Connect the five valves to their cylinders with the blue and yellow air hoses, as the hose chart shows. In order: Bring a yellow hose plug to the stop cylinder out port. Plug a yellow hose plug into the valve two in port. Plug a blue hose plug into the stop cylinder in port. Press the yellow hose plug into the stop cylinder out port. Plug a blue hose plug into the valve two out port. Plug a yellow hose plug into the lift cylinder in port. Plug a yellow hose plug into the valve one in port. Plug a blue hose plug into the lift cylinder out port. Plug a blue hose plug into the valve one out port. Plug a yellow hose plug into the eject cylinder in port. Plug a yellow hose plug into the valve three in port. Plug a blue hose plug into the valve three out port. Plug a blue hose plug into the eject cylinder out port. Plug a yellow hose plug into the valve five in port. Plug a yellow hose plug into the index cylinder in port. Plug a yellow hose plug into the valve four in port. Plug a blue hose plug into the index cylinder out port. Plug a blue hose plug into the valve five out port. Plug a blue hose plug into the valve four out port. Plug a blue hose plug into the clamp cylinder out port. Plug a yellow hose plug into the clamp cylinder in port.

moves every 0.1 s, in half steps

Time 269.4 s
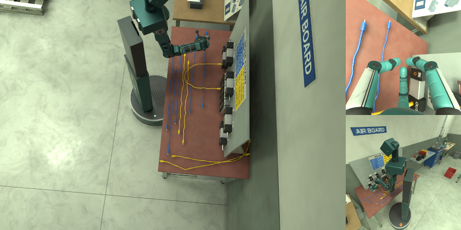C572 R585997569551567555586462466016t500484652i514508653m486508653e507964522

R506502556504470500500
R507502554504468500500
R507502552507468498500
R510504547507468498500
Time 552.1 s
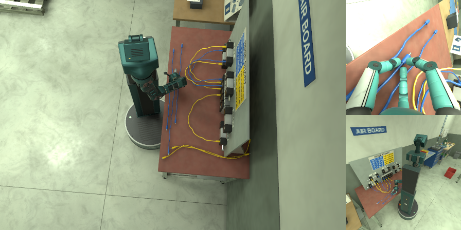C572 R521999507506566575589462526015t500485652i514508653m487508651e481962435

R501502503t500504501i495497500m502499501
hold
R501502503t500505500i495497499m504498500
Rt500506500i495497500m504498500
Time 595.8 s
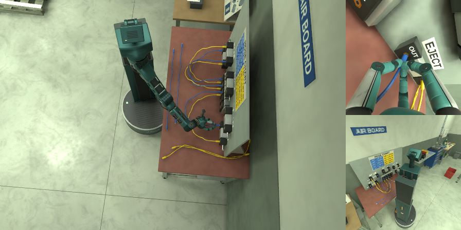C572 R597999391594533493510453412000t500490652i501501647m490506651e502961422

R517494500
hold
hold
hold
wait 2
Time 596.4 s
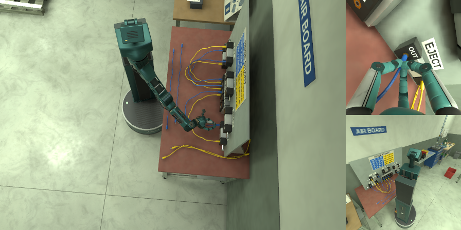C572 R597999392594533493510453412000t500490652i502501647m490506651e502962423

R519496501
hold
R519496501
hold
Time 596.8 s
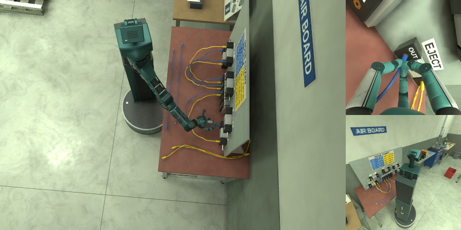C572 R597999392594533493510453412000t500490652i502501647m490506651e502962423

hold
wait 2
R519496501
R521496502
R519496501
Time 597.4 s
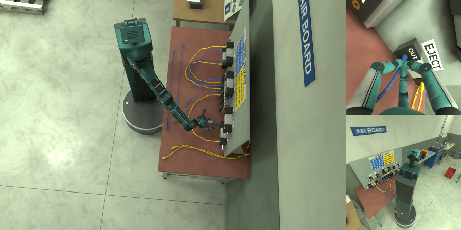C572 R598999392594533493510453412000t500490652i501501647m490506651e503961423

hold
hold
hold
hold
R508496501t500504498i502501502m505497498
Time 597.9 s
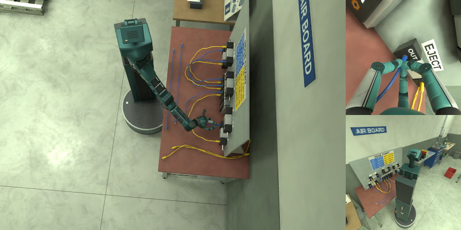C572 R598999392594533493510453412000t500490652i501501647m490506651e503961423

R502496501t500500499i506503503m501499499
R493496502t500496501i511506505m497502501
R485494500t500494501i512507505m496502501
R480482501501500503500m496502501
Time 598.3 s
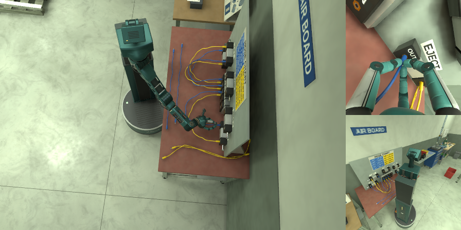C572 R597999392594533493510453412009t500486652i510506651m488507652e500965425

R478468502502498507500t500497500
R475458503500500511500
R471456502499502513500
R468460498501508513500
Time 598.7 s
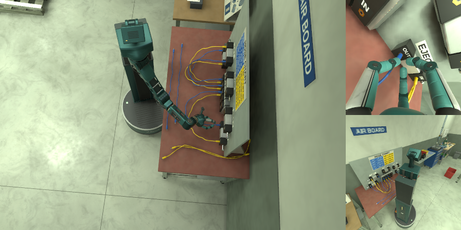C572 R592999393592540493513454412016t500483653i514508653m485508653e495970429

R464464492501514513500m501500500
R458468488502522512500
R453470484501528509500
R450472478502532507500
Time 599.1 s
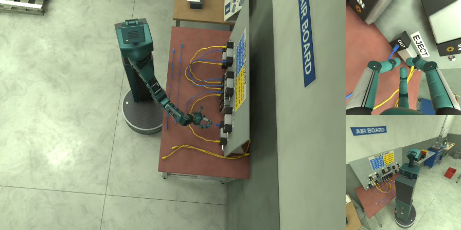C572 R584999390586547482506456411016t500483652i514508653m486508653e489975433

R450472474502536505500
R449476471504538506500
R451478472504538506500
R453480471502536505500
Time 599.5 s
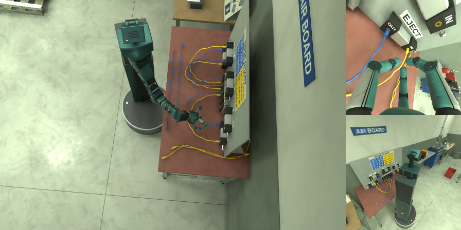C572 R572993383575552460482458411016t500483652i514508653m486508653e484979437

R457484472502532505500
R461486474502530505500
R465486475503530503500
R465486475503530503500
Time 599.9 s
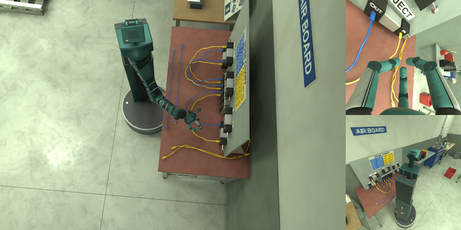C572 R563990377562556445463458417016t500483652i514508653m486508653e482980439

R465486475503530503500
R465486475503530503500
R466488476503530503500
R466488476501530503500
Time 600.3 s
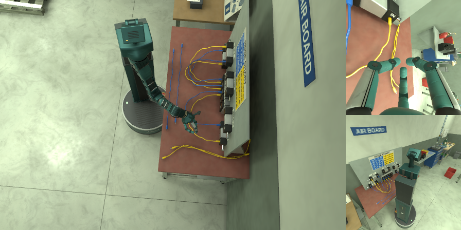C572 R555988371547559434447459426016t500483652i514508653m486508653e481981440

R466488476501530503500
R468488479503530503500
R469490479503532503500
R470490478501532503500
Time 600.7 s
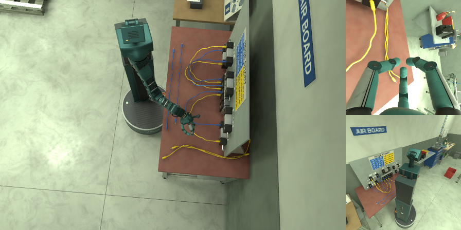C572 R547985366531561427433459438016t500483652i514508653m486508653e482980439

R471490476502530501500
R472490474502530501500
R472492474502532501500
R473492475502532501500
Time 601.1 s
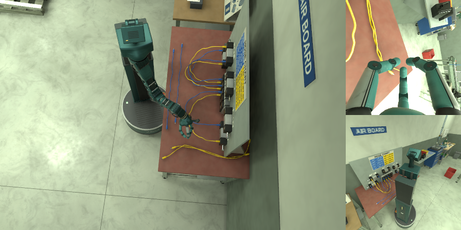C572 R542983361515562423422460452016t500483652i514508653m486508653e484979438

R473492475502532501500
R475494477502532501500
R475494477502532501500
R477496476501532498500
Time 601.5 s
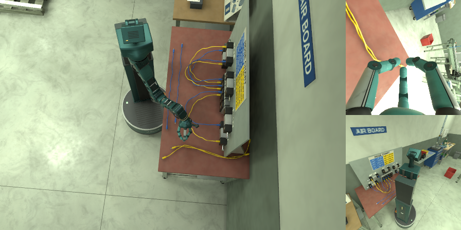C572 R535982356494563423412460473016t500483652i514508653m486508653e486977435

R478498474501532498500
R482498476501530498500
R485498479501526498500
R489498485500518500500
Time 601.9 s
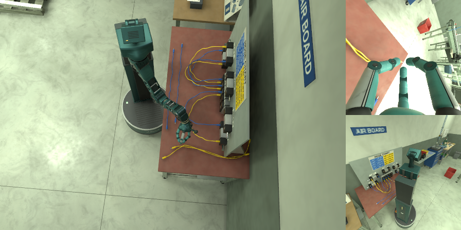C572 R530982350479564426408462493016t500483652i514508653m486508653e489975433

R492500493500512500500
hold
hold
R500500500
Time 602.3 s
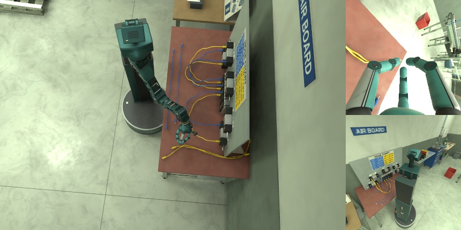C572 R529982350475564427408462498016t500483652i514508653m486508653e490974432

hold
hold
R500508500e500510500
R500520500e500522500
R500536500e500536500
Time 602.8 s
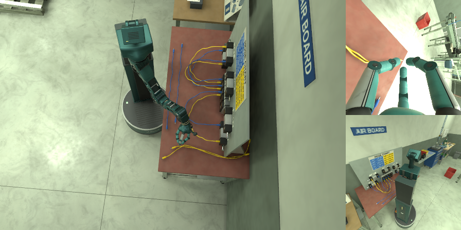C572 R529985350475564427408462498016t500483652i514508653m486508653e490976432

R500548500e499544502
R500556500e497548503
R500548500e499546502
R498544499e500544500
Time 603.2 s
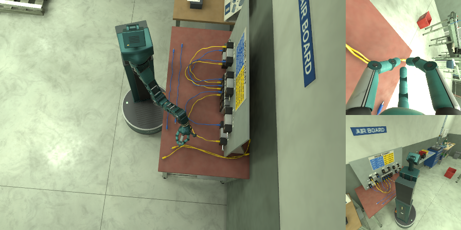C572 R529995349475564427408462498016t500483652i514508653m486508653e490986432

R498544499e500544500
R500544500e500544500
R500544500e500544500
R500542500e500544500
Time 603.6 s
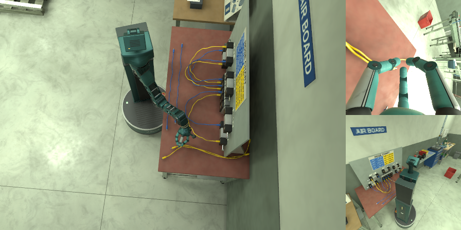C572 R529999349475564427408461498016t500483652i514508653m486508653e490995432

R500542500e500544500
R500536500e503542499
R500522500e504532495
hold
